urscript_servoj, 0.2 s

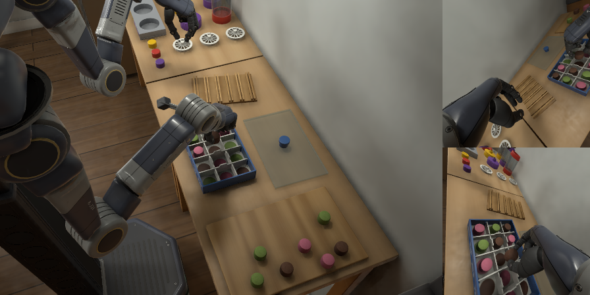R joints -21 8 -9 98 13 -69 -19, 416 42 84, 2 2 -100, 66 75 3, 13, tips 15 26 124, 15 66 125, 6 44 71, -10 41 63, -21 39 57. L joints 19 19 22 117 27 -112 -45, 400 326 211, 0 0 -100, -94 33 0, 13, tips 15 -33 124, 24 -61 126, 6 -61 126, -10 -40 66, -22 -39 59. Torso joints 726. Base. Camera 249 -578 852, 18 59 -79, 96 -29 0
servoj([-0.3738, 0.1432, -0.1579, 1.7079, 0.2316, -1.2036, -0.3232]) # right
rq_move(220) # right
set_thumb([0.015, 0.026, 0.124]) # right
set_index([0.015, 0.066, 0.125]) # right
set_middle([0.006, 0.044, 0.071]) # right
set_ring([-0.010, 0.041, 0.063]) # right
set_little([-0.021, 0.039, 0.057]) # right
servoj([0.3261, 0.3311, 0.3808, 2.0379, 0.4650, -1.9587, -0.7854]) # left
rq_move(220) # left
set_thumb([0.015, -0.033, 0.124]) # left
set_index([0.024, -0.061, 0.126]) # left
set_middle([0.006, -0.061, 0.126]) # left
set_ring([-0.010, -0.040, 0.066]) # left
set_little([-0.022, -0.039, 0.059]) # left
set_torso([0.726])
set_base([0.000, 0.000, 0.0000])

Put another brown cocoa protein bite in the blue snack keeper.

servoj([-0.3748, 0.1319, -0.1588, 1.6825, 0.2332, -1.1631, -0.3296]) # right
rq_move(230) # right
set_thumb([0.015, 0.030, 0.125]) # right
set_index([0.015, 0.063, 0.125]) # right
set_ring([-0.010, 0.041, 0.064]) # right
set_index([0.024, -0.060, 0.126]) # left
set_middle([0.006, -0.061, 0.125]) # left
